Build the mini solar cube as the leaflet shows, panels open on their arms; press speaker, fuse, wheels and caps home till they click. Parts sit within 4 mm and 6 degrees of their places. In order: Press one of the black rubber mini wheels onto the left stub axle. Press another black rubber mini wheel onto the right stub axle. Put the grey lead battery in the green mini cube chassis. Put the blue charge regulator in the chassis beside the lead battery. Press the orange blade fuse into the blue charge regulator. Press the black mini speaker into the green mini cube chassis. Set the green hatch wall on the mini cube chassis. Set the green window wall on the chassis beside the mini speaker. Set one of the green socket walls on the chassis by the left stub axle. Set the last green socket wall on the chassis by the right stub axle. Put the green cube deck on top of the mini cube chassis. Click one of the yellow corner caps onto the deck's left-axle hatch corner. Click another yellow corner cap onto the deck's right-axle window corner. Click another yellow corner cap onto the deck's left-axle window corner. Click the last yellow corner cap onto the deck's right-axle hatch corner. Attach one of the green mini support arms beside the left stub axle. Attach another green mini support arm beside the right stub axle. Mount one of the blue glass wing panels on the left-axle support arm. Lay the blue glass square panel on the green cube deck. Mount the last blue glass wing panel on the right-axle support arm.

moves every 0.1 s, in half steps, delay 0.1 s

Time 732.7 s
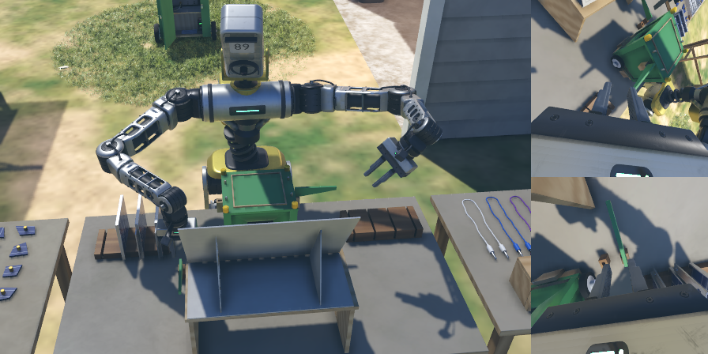C537 R434804552501600503400501493030e382746601 L573751579436577498444455570030e606725650

R496516498
R500508500
hold
hold
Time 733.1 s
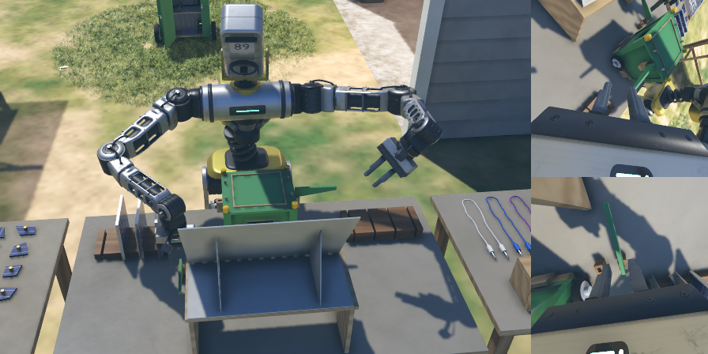C537 R433808551500600503400501490030e382748601 L573751579436577498444455570030e606725650

hold
R500518500
R501536502499498498500
R501544502
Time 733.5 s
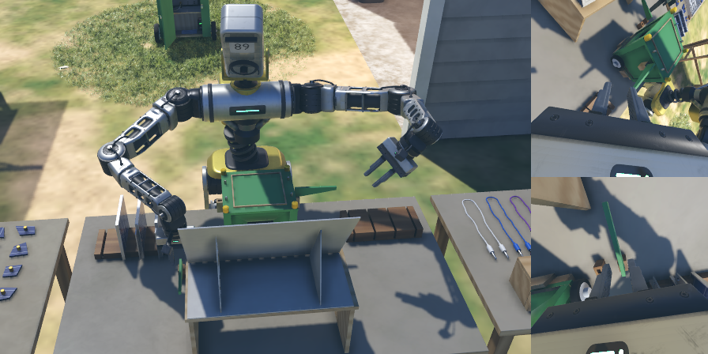C537 R433811552500600503400501490030e382748601 L573751579436577498444455570030e606725650

R500542500e503510501
R500534500
R499522498
R499512498
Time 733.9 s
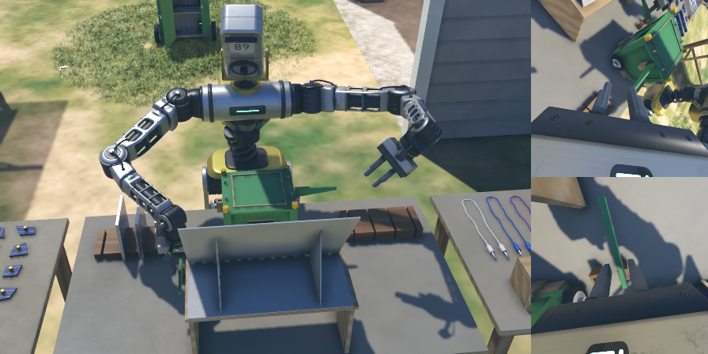C537 R433819552501600502401501489030e383751601 L573751579436577498444455570030e606725650

hold
hold
R500500500500500500470
hold
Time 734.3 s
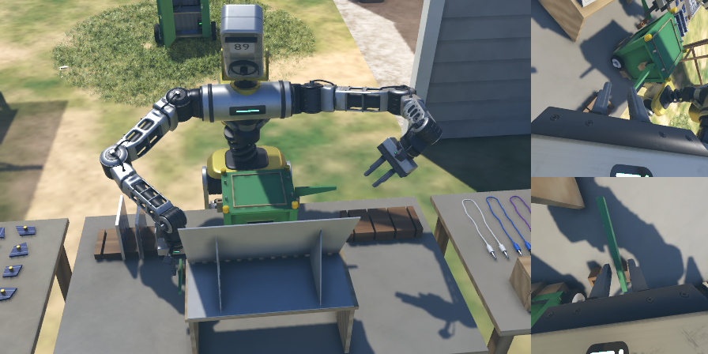C537 R433820551501600502401501489030e383752601 L573751579436577498444455570030e606725650

hold
hold
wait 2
R501476502
R499450503
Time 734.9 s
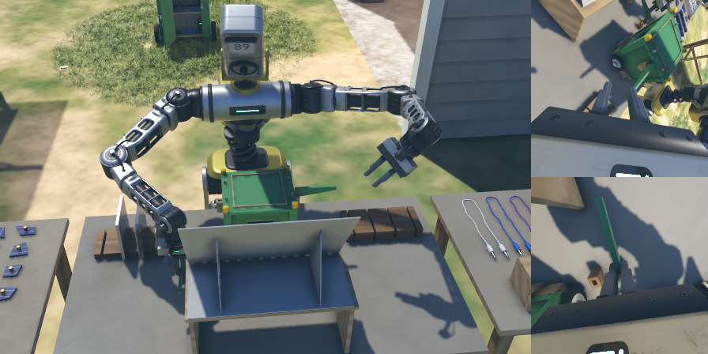C537 R433819551501600502401501489007e383752601 L573751579436577498444455570030e606725650

R501424504501504497500
R501408509502506499500
R505394521502514499500
R512390535501522502500
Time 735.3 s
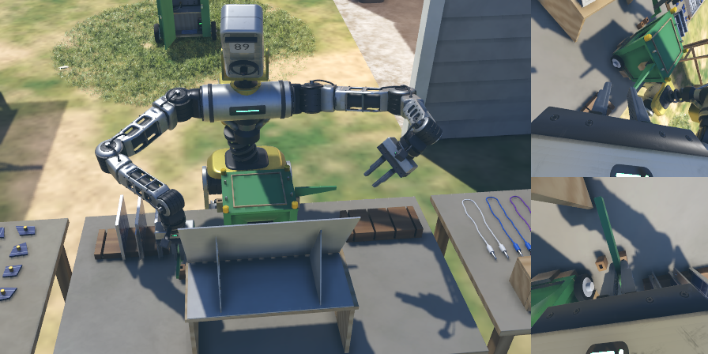C537 R433802553502600502400502493007e380747602 L573751579436577498444455570030e606725650

R517392546501530502500e487456506
R522398553501534502500e489458505
R522410557501538502500e494462502
R521420563501542502500e497468502 Le499504498
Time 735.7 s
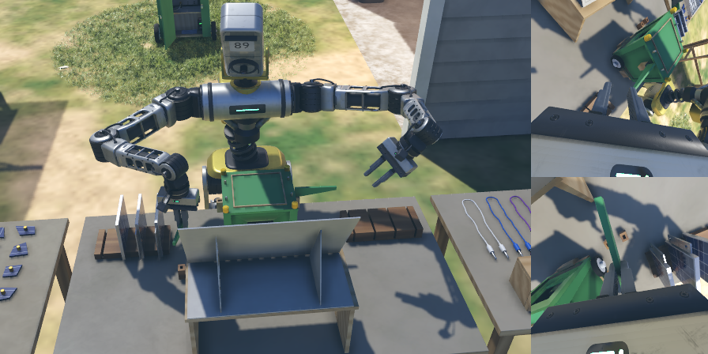C537 R437779563501600501401501516007e378737603 L573751579436577498444455570030e606725650

R523426569501544502500e499462503
R527436576501546502500e499454506 Le501496497
R530448576503550501500e502454503
R531460571503552501500e509462499
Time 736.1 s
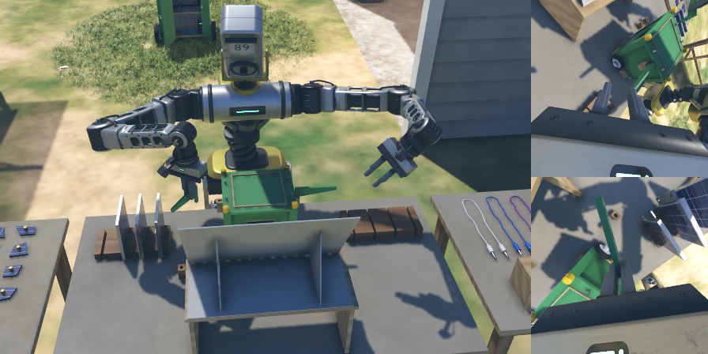C537 R442764579501600501412500547007e377729604 L573751579436577499444455570030e606725650

R529470557501554502500
R529476546500558500500
R526488531500558500500
R526496516500558500500 L500500500
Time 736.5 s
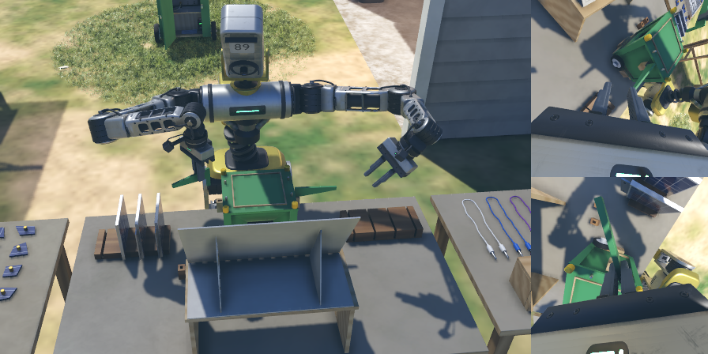C537 R448757590501600500439500579007e379722603 L573751579436577498444455570030e606725650

R524506500500558500500
R522514490500556500500
R517524489500546500500
R512532489500534500500e504502495
